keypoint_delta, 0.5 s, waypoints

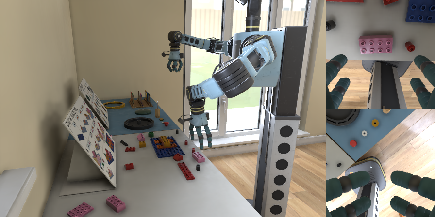R 73 194 1531, 0 100 0, 43 0 90, 22, tips 19 -19 109, 19 19 109, -19 20 109, -19 -20 109. L 161 427 994, 13 99 4, -26 0 97, 89, tips 18 53 131, 19 -53 131, -19 -53 131, -19 53 131. Base. Camera 511, 0 27 96, 100 1 0

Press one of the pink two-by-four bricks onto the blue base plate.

R499500500499501497502501505t500500500m500500500r500500500 L507515494498500495504500505t501498500i500502500m500502500r500499500 B500500500
